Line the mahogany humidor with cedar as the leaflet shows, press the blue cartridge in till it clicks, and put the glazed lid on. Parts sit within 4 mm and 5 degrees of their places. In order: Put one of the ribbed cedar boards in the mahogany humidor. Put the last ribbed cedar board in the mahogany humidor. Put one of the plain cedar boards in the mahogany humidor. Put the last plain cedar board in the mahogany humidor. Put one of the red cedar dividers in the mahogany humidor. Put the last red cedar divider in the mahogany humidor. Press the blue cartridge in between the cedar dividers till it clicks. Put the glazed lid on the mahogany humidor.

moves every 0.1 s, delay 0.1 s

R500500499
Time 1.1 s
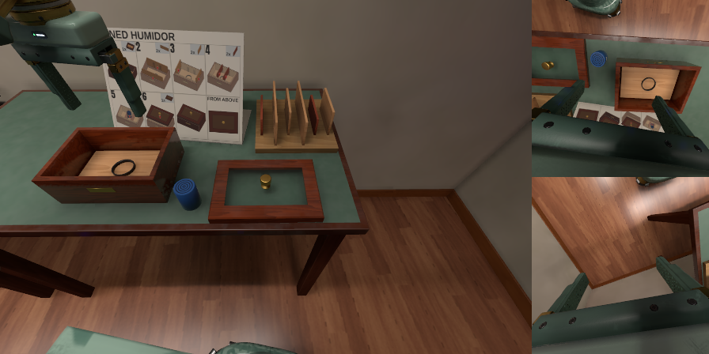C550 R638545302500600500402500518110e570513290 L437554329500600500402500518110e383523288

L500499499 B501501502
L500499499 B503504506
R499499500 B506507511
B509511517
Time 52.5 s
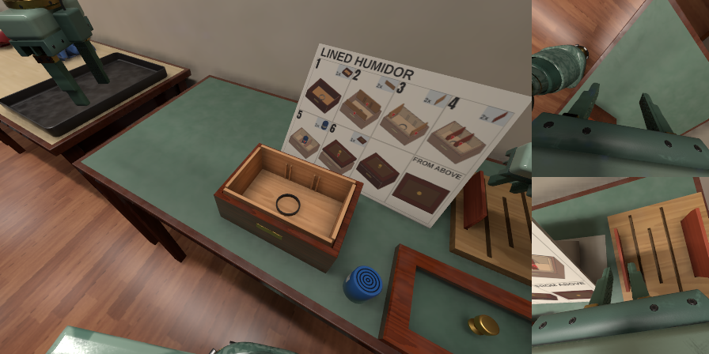C550 R621589314525587543586500450026e638540225 L424555344500600500501500600066e384525290

R500508500
hold
hold
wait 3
R499499500
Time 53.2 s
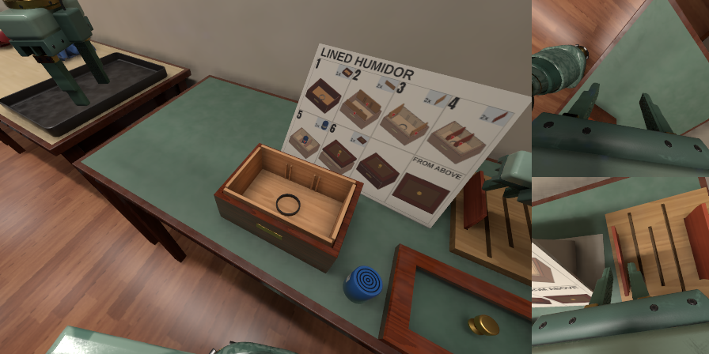C550 R621593314525587543586500449026e638541225 L424555344500600500501500600066e384525290

hold
hold
hold
R500507499
R500514499
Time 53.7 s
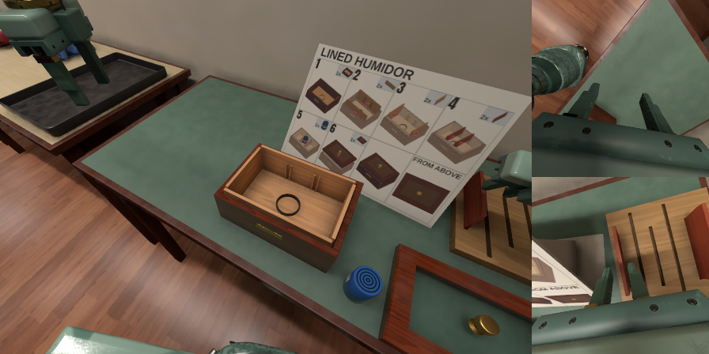C550 R621593314525587543586500449026e638541225 L424555344500600500501500600066e384525290

R500520500
R500522500
R500521500
R500517499
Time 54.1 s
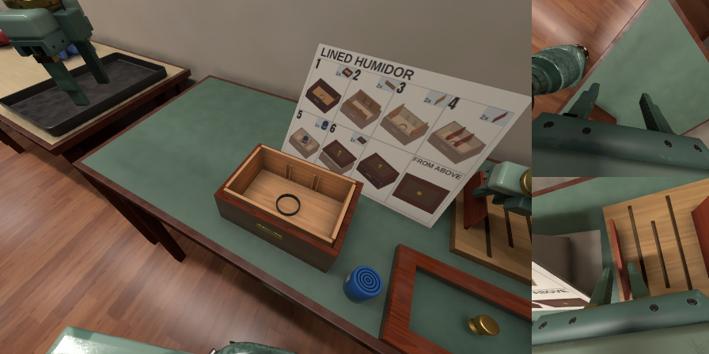C550 R621602314525587543586500449026e638543226 L424555344500600500501500600066e384525290

R500510499
hold
hold
R499499500500500500474
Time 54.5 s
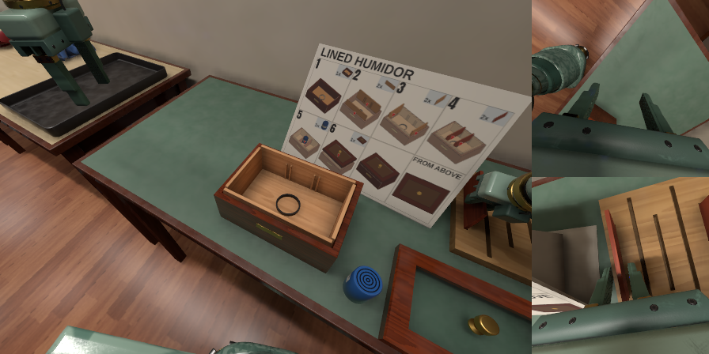C550 R621605314525587543586500449026e638544226 L424555344500600500501500600066e384525290

hold
hold
hold
R500498500
R500489500
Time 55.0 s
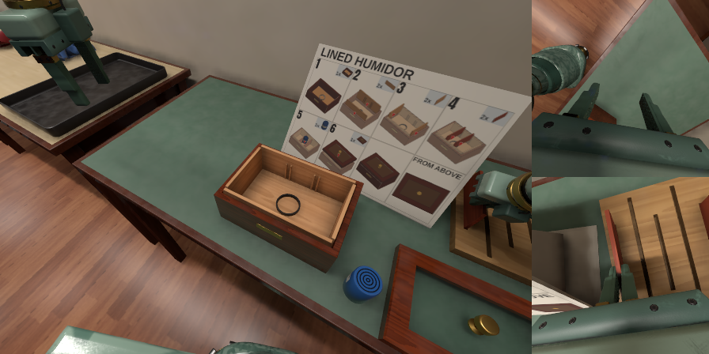C550 R621605314525587543586500449006e638544226 L424555344500600500501500600066e384525290

R500477500
R499462499
R499449500
R500444500
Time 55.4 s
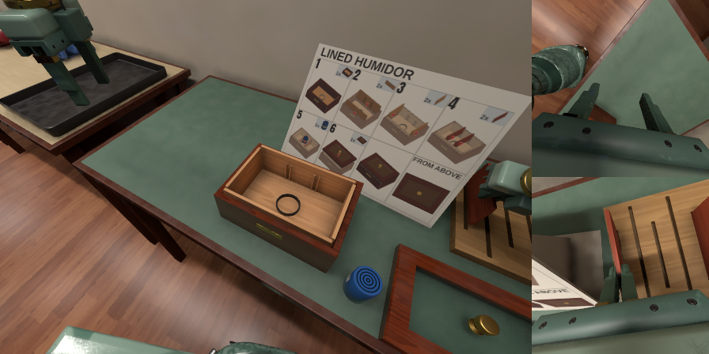C550 R621593314525587543586500450006e638541225 L424555344500600500501500600066e384525290

R499444499
R496444496
R492445491e499483505
R483451483e500484502
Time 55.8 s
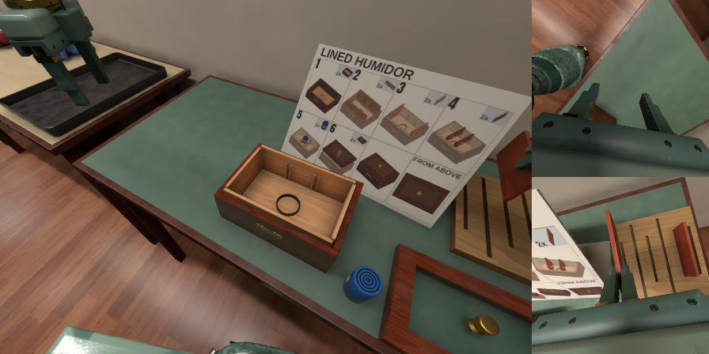C550 R620569313525587543586501450006e638535226 L424555344500600500501500600066e384525290

R475457476e498485503
R466468471e497487503
R460478471
R453488477
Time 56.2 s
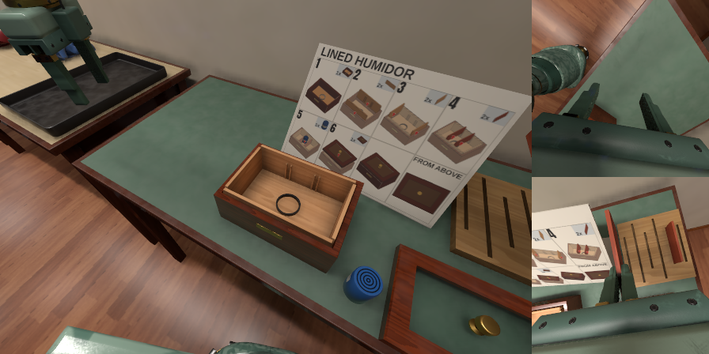C550 R608553303525586544586500449006e637529227 L424554344500600500501500600066e384525290

R448495486
R445502497
R445507506
R445510511
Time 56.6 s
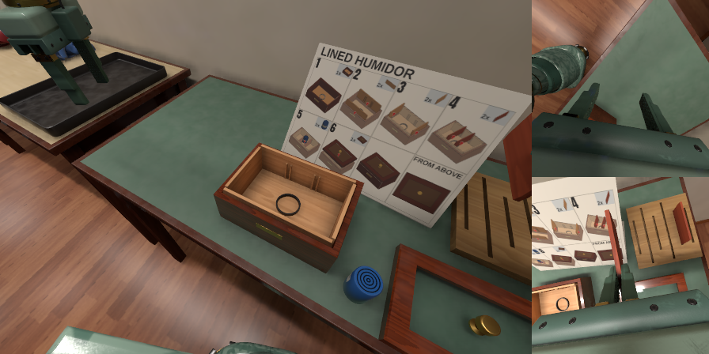C550 R589551299526586543586500449006e634523239 L424554344500600500501500600066e384525290

R445511512
R444511512
R444511512e457486547
R445511511e454487542
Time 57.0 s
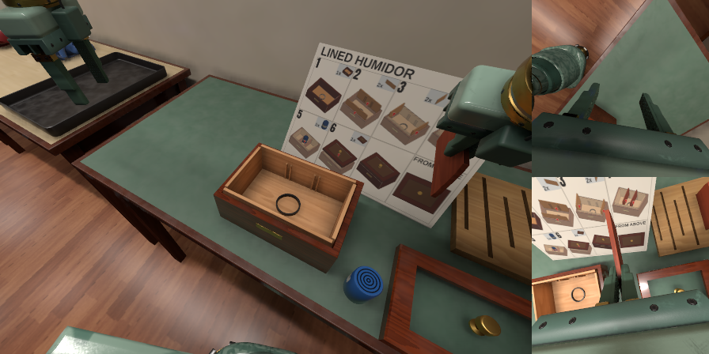C550 R563556305526587543586500449006e616517267 L424554344500600500501500600066e384525289

R446510511e452491538
R446511512e450492533
R446511512
R446512512
